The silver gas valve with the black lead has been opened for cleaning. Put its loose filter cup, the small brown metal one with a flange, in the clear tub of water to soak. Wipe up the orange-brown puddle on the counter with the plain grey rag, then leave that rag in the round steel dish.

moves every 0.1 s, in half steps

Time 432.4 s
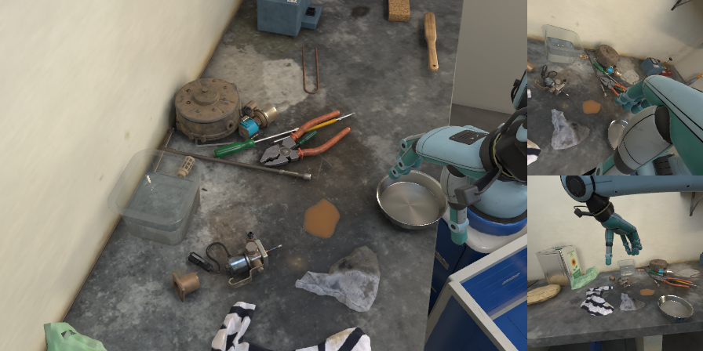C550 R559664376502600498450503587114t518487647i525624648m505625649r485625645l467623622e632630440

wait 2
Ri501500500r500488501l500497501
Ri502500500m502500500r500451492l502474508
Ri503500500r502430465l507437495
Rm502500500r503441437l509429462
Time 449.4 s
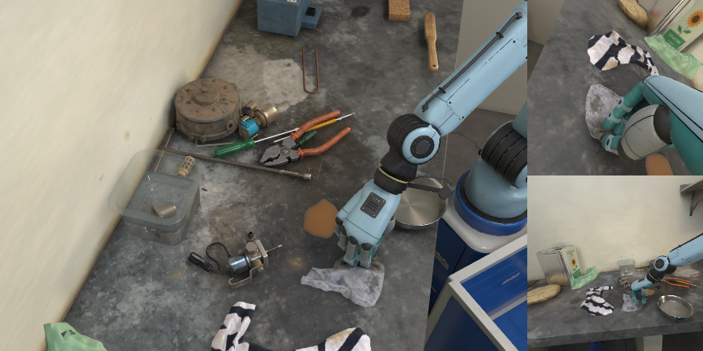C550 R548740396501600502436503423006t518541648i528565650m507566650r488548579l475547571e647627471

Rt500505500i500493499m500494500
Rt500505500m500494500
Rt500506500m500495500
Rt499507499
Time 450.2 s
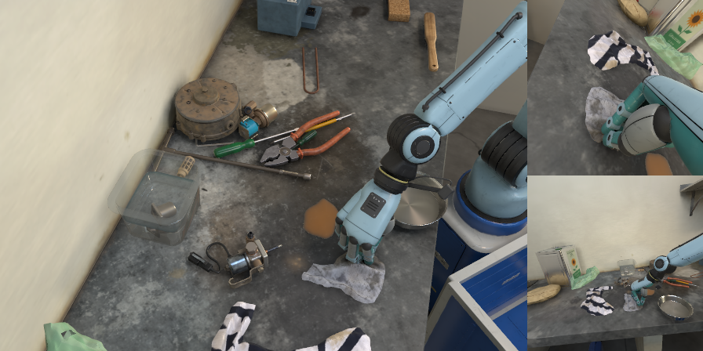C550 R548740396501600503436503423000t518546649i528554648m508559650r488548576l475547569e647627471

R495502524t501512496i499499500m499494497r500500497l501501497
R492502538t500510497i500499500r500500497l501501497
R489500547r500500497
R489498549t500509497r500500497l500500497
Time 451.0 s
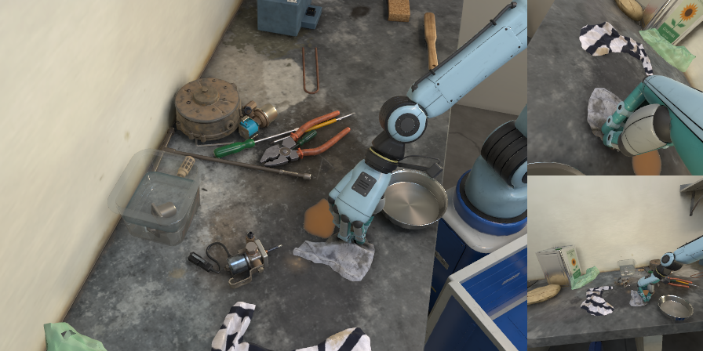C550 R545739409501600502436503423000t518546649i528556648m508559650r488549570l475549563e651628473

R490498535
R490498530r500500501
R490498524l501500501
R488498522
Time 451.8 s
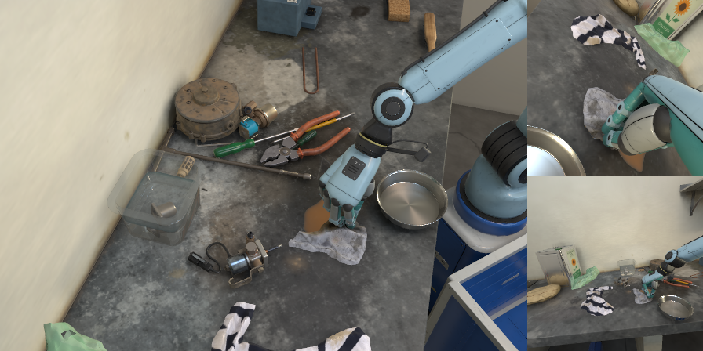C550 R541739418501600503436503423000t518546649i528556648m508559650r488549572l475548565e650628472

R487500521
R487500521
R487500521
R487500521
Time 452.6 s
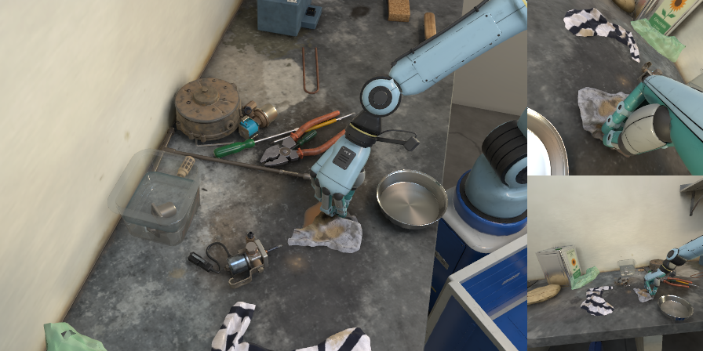C550 R537739425501600503436503423000t518546649i528557649m508559650r488549572l475548565e648628472

R487500521
R487500521
R486500522
R487500521
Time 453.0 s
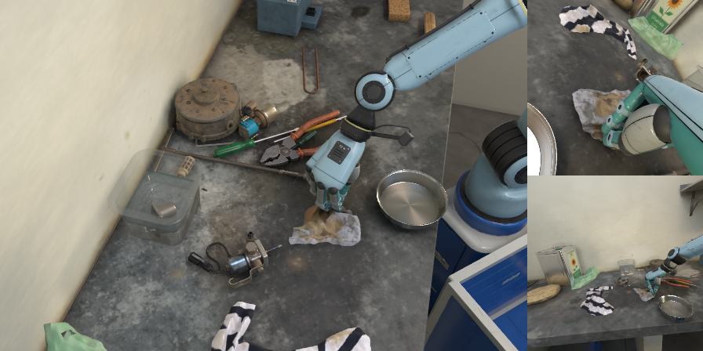C550 R535739428501600502436503423000t518546649i528557649m508559650r488549572l475548565e647628472

R488500522
R488500522
R488500522
R487500521
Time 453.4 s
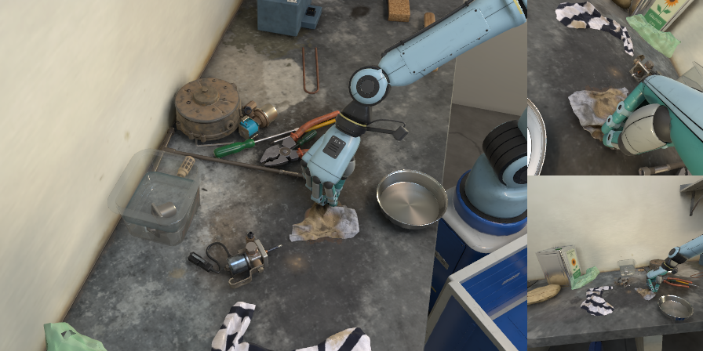C550 R533739432501600503436503423000t518546649i528557649m508559650r488549572l475548565e646629472

R486500522
R484500521
R487500521
R488500520
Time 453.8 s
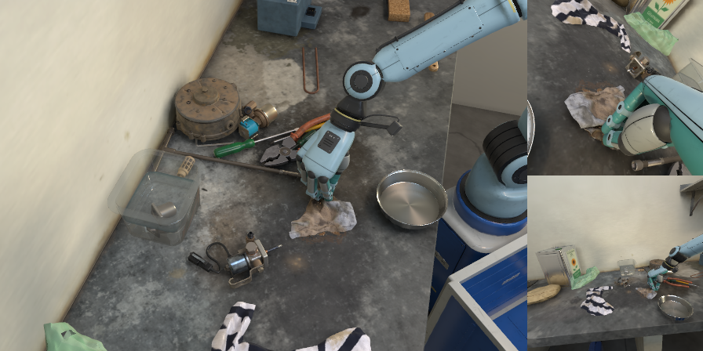C550 R530739436501600503436503423000t518546649i528557649m508559650r488549572l475548565e644629472

R488498520
R488498517
hold
R497500506
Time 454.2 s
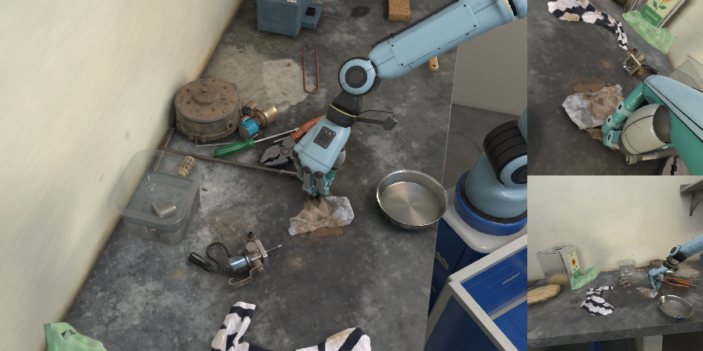C550 R529739438502600503436503423000t518546649i528557649m508559650r488549572l475548565e642629472

hold
hold
hold
R504500490
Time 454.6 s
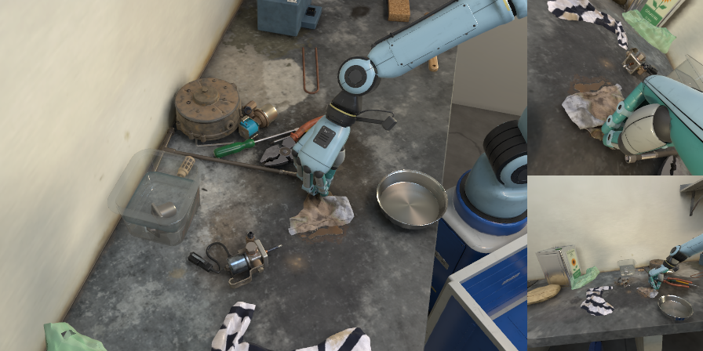C550 R529739439501600503436503423000t518546649i528557649m508559650r488549572l475548565e642629472

R510500479
R515500469
R515500466
R516500465
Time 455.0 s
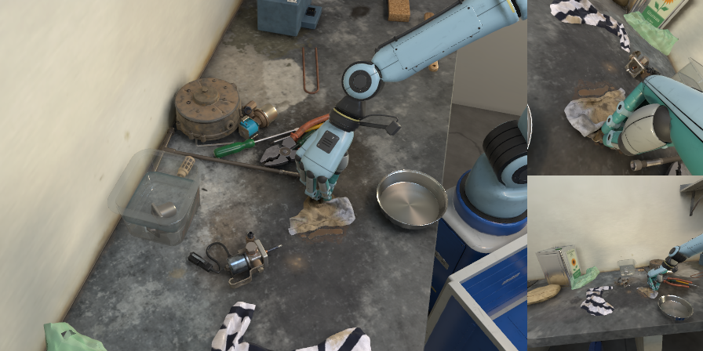C550 R530739435501600503436503423000t518546649i528557649m508559650r488549572l475548565e644629472

R515502466
R516502465
R515502466
R515500466
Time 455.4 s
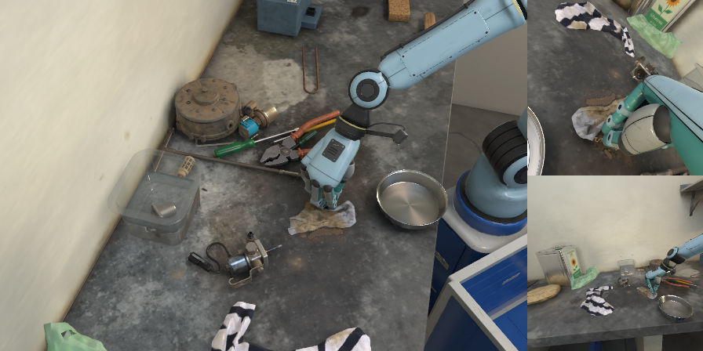C550 R533739429501600503436503423000t518546649i528557649m508559650r488549572l475548565e645629472

R515500466
R513500465
R513498465
R513498465
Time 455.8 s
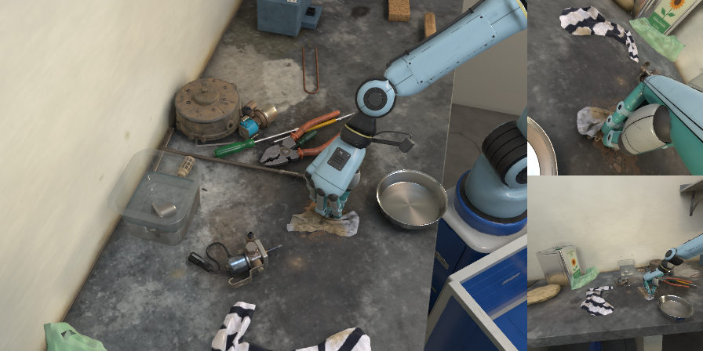C550 R535739423502600503436503423000t518546649i528557649m508559650r488549572l475548565e646629471

R515496466
R516498465
R516500465
R515500466
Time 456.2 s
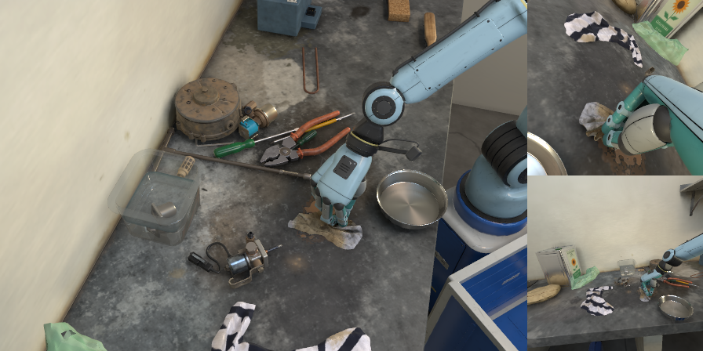C550 R537739418501600503436503423000t518546649i528557649m508559650r488549572l475548565e647628472

R515500466
R513500465
R513500465
R513500465
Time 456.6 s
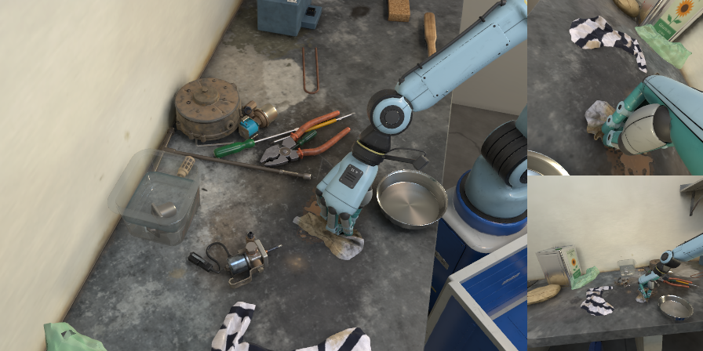C550 R540739412501600503436503423000t518546649i528557649m508559650r488549572l475548565e648628471

R516500465
R516500465
R515500469
R506500483
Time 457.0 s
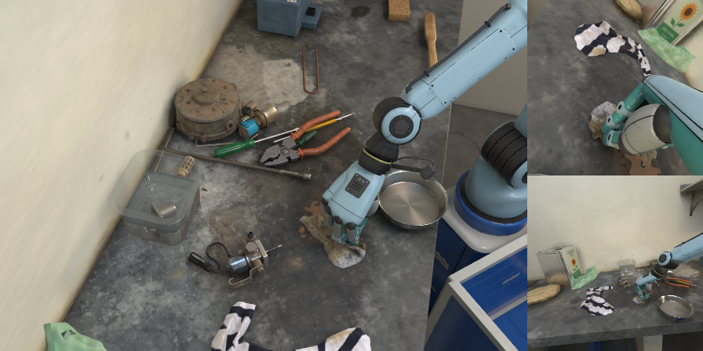C550 R542739406501600503436503423000t518546649i528557649m508559650r488549572l475548565e648628471

R496500499
R487500513
R484500518
R483500522
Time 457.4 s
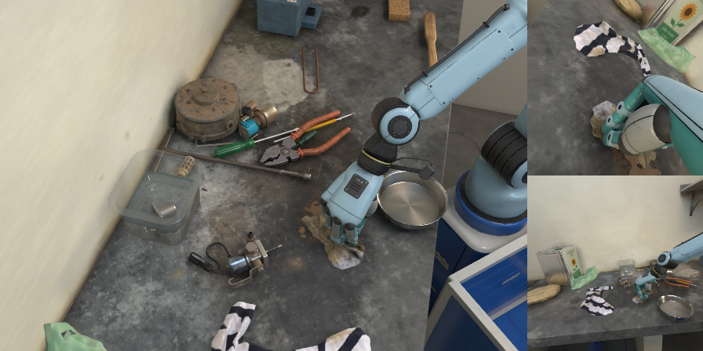C550 R541739407501600503436503423000t518546649i528557649m508559650r488549572l475548565e647628471

R483500522
R483498522
R484498524
R484500524
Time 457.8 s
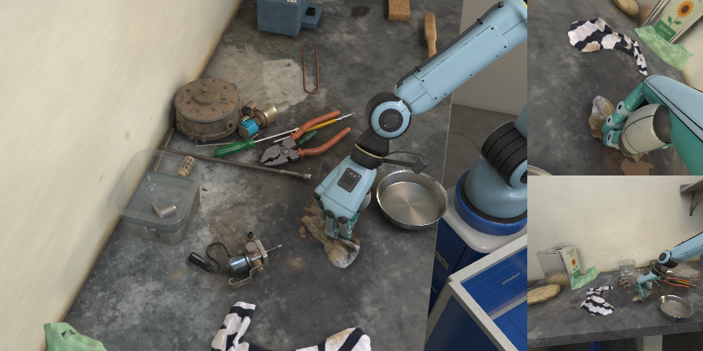C550 R538739411502600503436503423000t518546649i528557649m508559650r488549572l475548565e646628471

R484502524
R483500525
R483500522
R483498525
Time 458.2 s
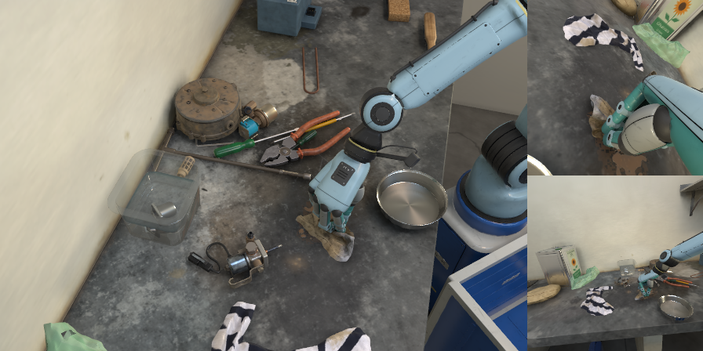C550 R535739415501600502436503423000t518546649i528557649m508559650r488549572l475548565e645629471

R484500524
R484500524
R484500524
R483500522
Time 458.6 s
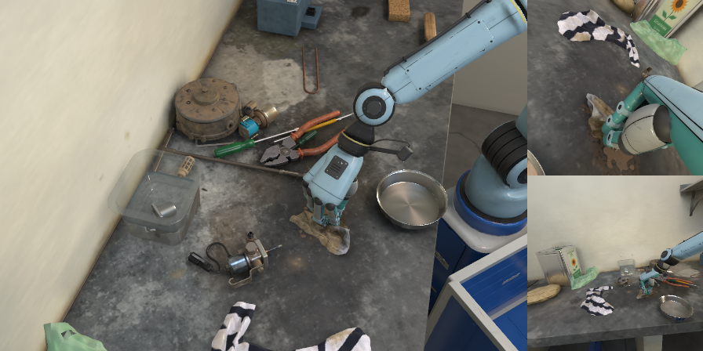C550 R533739419501600503436503423000t518546649i528557649m508559650r488549572l475548565e643629471

R483500522
R483500522
R484500521
R486500522
